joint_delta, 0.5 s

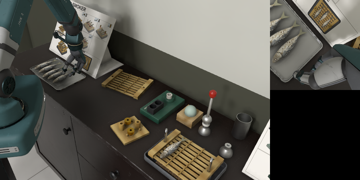R joints -66 40 106 34 24, 214 423 917, -45 -41 -80, 59 53 -61, 0, tips 47 27 121, 20 43 117, 5 40 64. Torso joints 708. Base. Camera 343 -625 1597, 12 79 -60, 99 -15 1

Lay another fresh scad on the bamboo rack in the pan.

R439563418516543501t500500501i500501500m500500500 B500500500
